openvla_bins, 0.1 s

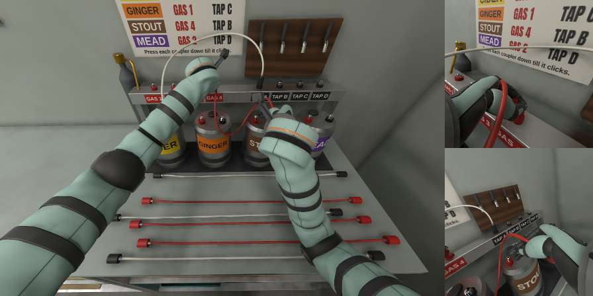R 111 -96 445, -42 -23 88, 87 -39 31, 0, tips 11 49 101, 18 36 103, 3 38 105. L -32 -252 596, 50 -10 86, 78 48 -40, 0, tips 16 -38 100, 16 -44 102, 4 -52 104. Base. Head 0 32. Camera 532, -1 -70 -71

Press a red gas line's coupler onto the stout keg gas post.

128 128 128 128 128 128 1 128 128 128 128 128 128 128 128 128 128 129 129 128 128 128 0 128 127 126 128 130 127 128 129 127 128 128 128 128 128
